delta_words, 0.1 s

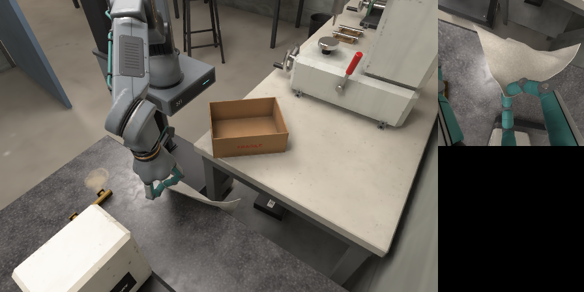R -153 588 405, 7 100 6, 65 0 -76, 70, tips 0 -115 124, 6 -2 131, -7 -4 130. Camera 771, -2 73 68, 100 3 0

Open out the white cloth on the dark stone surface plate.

R left 23 down 18 near 19 tipaway 2 cw 1 tipright 2 open 1t500500500i487499490m513500492
